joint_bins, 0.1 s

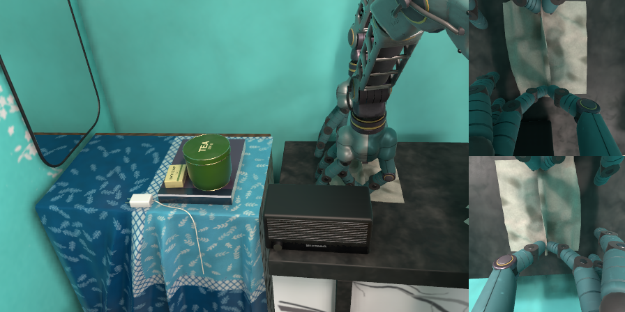R joints 50 39 -21 93 14 42 -72, 329 -757 979, 0 19 -98, 100 -6 -1, 0, tips 0 -17 233, 37 125 232, 0 10 236, -37 124 232. L joints -57 80 9 80 -25 31 78, 330 -564 977, -2 -19 -98, -100 8 1, 0, tips 0 15 232, 37 -125 232, 0 -7 235, -37 -125 232. Torso joints 306. Camera 445 443 1770, 20 -81 -56, -98 -17 -10

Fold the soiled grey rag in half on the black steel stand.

127 125 127 128 127 131 129 0 128 124 130 128 127 129 128 134 131 128 127 129 128 127 128 128 128 129 128 19 128 138 130 128 127 127 128 112 130 128 119 122 128
